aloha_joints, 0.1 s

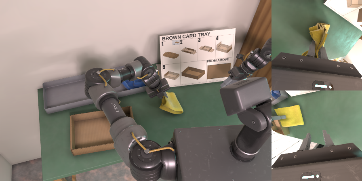R joints 88 40 -94 92 -62 18 -52, 561 -185 160, -2 50 -86, 29 -82 -49, 41. L joints 85 30 -102 93 -53 2 -16, 564 124 88, 8 -40 -91, 19 -90 40, 12. Torso joints 809. Base. Camera -242 295 1203, 61 -2 -79, -6 -100 -2
[1.490, 0.525, -1.784, 1.621, -0.920, 0.032, -0.283, 0.11, 1.536, 0.694, -1.632, 1.598, -1.074, 0.308, -0.903, 0.37, 0.809, 0.000, 0.000, 0.000]

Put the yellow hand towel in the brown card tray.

[1.519, 0.539, -1.769, 1.655, -0.947, 0.043, -0.257, 0.06, 1.536, 0.693, -1.632, 1.597, -1.074, 0.308, -0.903, 0.37, 0.809, 0.000, 0.000, 0.000]
